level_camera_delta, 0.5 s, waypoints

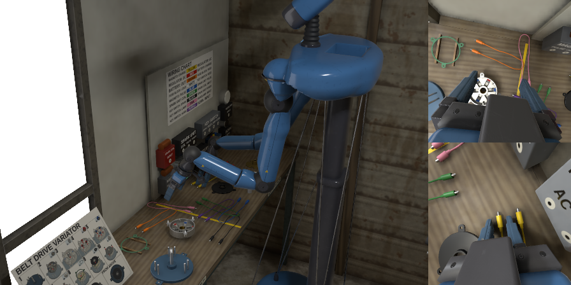R -59 1239 2232, -32 87 -37, -76 0 65, 30. L -171 1087 1881, -38 91 19, 44 0 90, 94. Base. Camera 1256, 0 41 91, 100 -1 0

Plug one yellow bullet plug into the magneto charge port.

R500500500500500500470 L500500500 B500500500
